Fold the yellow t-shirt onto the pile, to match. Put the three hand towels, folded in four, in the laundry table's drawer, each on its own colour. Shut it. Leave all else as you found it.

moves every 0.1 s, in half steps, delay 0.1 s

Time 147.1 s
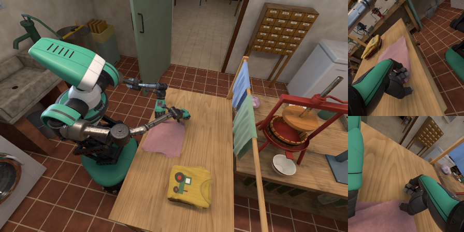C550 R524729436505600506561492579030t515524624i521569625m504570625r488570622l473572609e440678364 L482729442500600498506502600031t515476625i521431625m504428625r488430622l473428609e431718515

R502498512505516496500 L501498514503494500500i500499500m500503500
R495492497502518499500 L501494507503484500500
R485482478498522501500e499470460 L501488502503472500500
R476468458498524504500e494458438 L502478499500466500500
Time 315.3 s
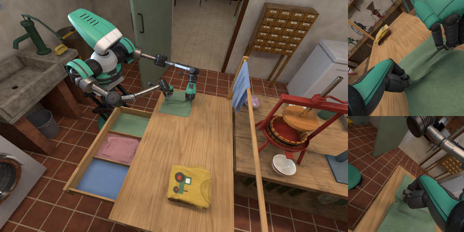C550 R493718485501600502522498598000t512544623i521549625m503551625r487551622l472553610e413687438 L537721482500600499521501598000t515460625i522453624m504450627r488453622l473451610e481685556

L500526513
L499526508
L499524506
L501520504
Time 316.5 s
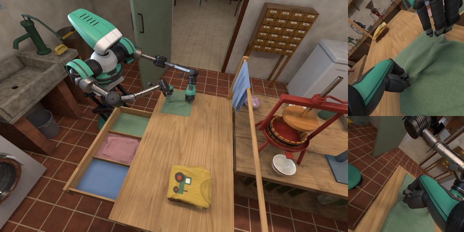C550 R493718485501600502522498598000t512544623i521549625m503551625r487551622l472553610e413687438 L537729487500600498521502598000t515459625i521451625m504449627r487451623l471449610e480689560

L504502525t500546499i499456499m500455497r500460497l503463493
L503504520i497468495m501468494r503477496e501496517
L503502520t500517496i497475492m501487497r502490497l503491496
L503500520t500510497i498480492m500498500l501497499
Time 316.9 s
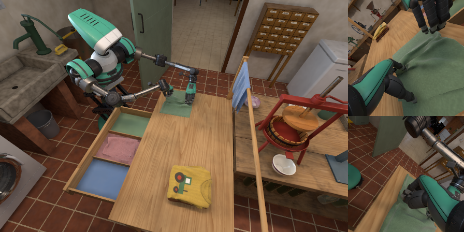C550 R493718485501600502522498598000t512544623i521549625m503551625r487551622l472553610e413687438 L539729492500600498521502598090t515505625i520402627m504396624r487400622l471402606e480689564

L502500519t500504499i499485494m500503501l501498499
L504498515t500499500i500492496
L503498510t500497501i501497498m500502500
L502500509i502509504
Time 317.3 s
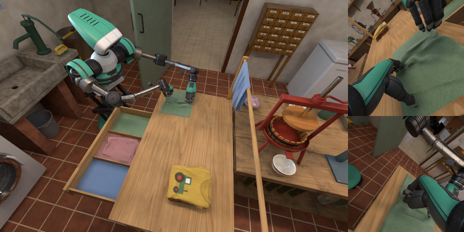C550 R493718485501600502522498598000t512544623i521549625m503551625r487551622l472553610e413687438 L539730496500600498521502598096t515511623i519386621m504397625r487398621l472400605e480689566

Li502511505
Li501510504
Li500506502
hold
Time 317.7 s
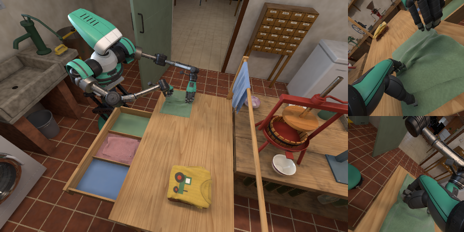C550 R493718485501600502522498598000t512544623i521549625m503551625r487551622l472553610e413687438 L540730497500600498521502598096t515508624i521397625m504398625r487398621l473401605e480689567

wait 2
L499486498t500494500i500506500m500506500r500507500l500505502
L498476494t500488500i500512500m500512500r500512500l500510504
L497472490t500488500i500511500m500513500r500513500l500511504
L495476484t500489500i500511500m500512501r500513500l499509501
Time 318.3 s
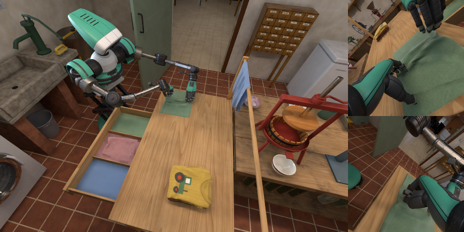C550 R493718485501600502522498598000t512544623i521549625m503551625r487551622l472553610e413687438 L540727496500600498521502598083t515502625i521405626m504404625r487404621l473408608e480688567

L495484478498500501500t500488500i500512500m500512500r500512500l499502500
L493494472t500496500i500501500m500501500r500504500
L491500466t500491500i500503500m500501500r500503500l500501499
L490500462t500498500i500503500m500503500r500502500l500503500
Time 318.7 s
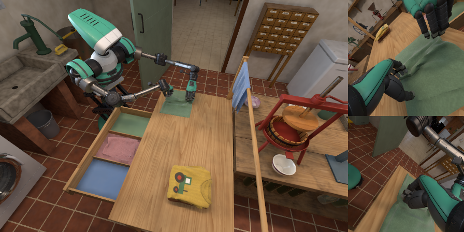C550 R493718485501600502522498598000t512544623i521549625m503551625r487551622l472553610e413687438 L539724492499600497521503598057t515489624i521417626m504418625r488418621l472415610e481687564

L492500468i500502500m500502500r500503500l500504500
L494502474t501492499i500505499m500505499r500505500l500504500
L498506484497500500500t500499500i500501500m500501500r500500501l500500499
L498512491t500493500i500504500m500503500r500499500l500499500
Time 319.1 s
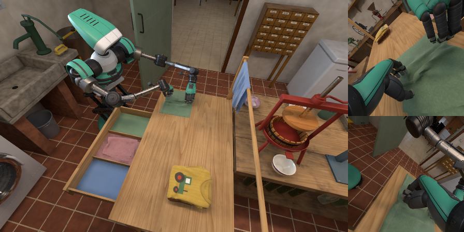C550 R493718485501600502522498598000t512544623i521549625m503551625r487551622l472553610e413687438 L537725485499600497521503598051t515485624i521419625m504419625r488421621l473419610e481687559

L499518496t499503500i500500501m500500501r500498500l500498500
L499522498t500503500
L499522498i500499500
L499516498t500502500
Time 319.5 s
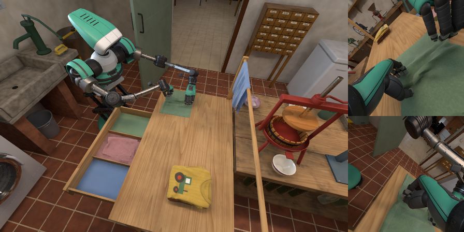C550 R493718485501600502522498598000t512544623i521549625m503551625r487551622l472553610e413687438 L537727484499600496521504598046t515482624i521421626m504421626r487420621l472418609e480688559

L499508498
hold
hold
hold
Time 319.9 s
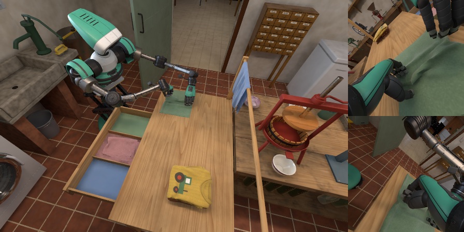C550 R493718486501600502522498598000t512544623i521549625m503551625r487551622l472553610e413687438 L537730484500600496521504598050t515486624i521421626m504420626r487420621l473418609e480689558

L502506509t501506500i500495499m500495499r500495500l500494500
L504506517t501513500i500489500m500489500r500489500l500490499
L506506523t501522500i500484500m500485500r500485500l500487497
L506506523501500502500t501526498i500483500m500483500r500483500l500487495
L505506522503500500500t501529493i500487499m500483499r500486500l500488495
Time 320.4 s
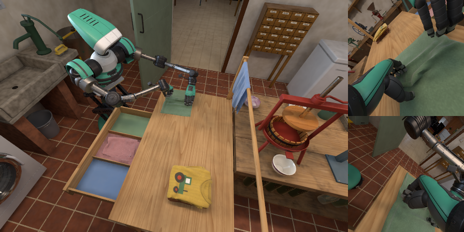C550 R493718485501600502522498598000t512544623i521549625m503551625r487551622l472553610e413687438 L537730486500600496521504598069t515495625i521410626m504410626r487410622l472408608e480689560

L503506520t501521492m500487499l500491495
L502504516t501512494i500495499m500491499r500494500
L502502512t499496502m500495500
Lt500490505
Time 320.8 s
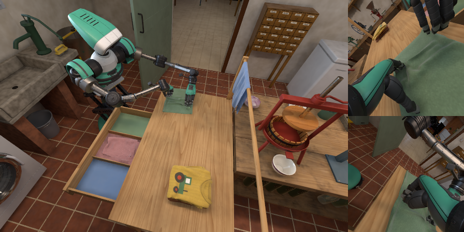C550 R493718486501600502522498598000t512544623i521549625m503551625r487551622l472553610e413687438 L538730490500600497521503598096t516523618i521396625m504392625r487395622l473398604e480690562

Lt500489505
Lt500494503m500501501
L500500500t499495502m500502501
Lm500503500
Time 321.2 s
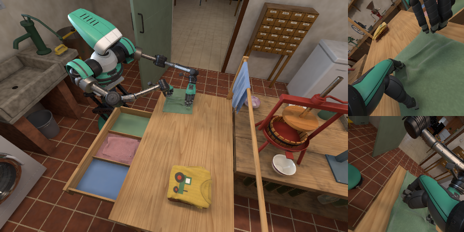C550 R493718485501600502522498598000t512544623i521549625m503551625r487551622l472553610e413687438 L538730491500600497521503598096t516515622i521395624m504390625r487393622l473399604e480690563

Lt499496501
Lt499496501m500503500
hold
hold
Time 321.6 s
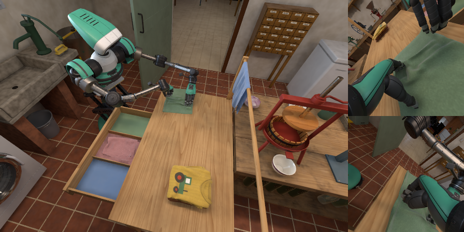C550 R493718485501600502522498598000t512544623i521549625m503551625r487551622l472553610e413687438 L538730491500600498521502598096t515513623i521395624m504393625r487393622l473399604e480690563

hold
Lm499502500
hold
Lt500497501
hold
hold
Lm500500501
Lm501500501
Lt501497500
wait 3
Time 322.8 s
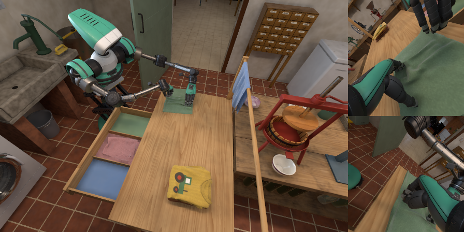C550 R493718485501600502522498598000t512544623i521549625m503551625r487551622l472553610e413687438 L538730491500600498521502598096t515510623i521395624m504394626r487393622l473398604e480689563

Lt500498501m500499500
Lt500497501m500499499
Lt500498500
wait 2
Lt501498501
Lt501498501
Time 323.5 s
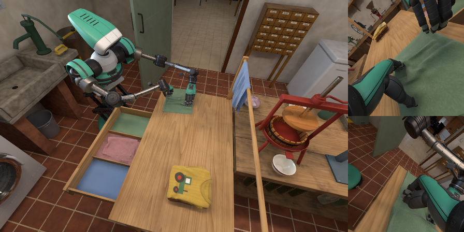C550 R493718485501600502522498598000t512544623i521549625m503551625r487551622l472553610e413687438 L538730491500600498521502598096t515509623i521395624m504393625r487393622l473398603e480690563

hold
hold
Lt501499500l499498499
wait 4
Lt501498501m500500501
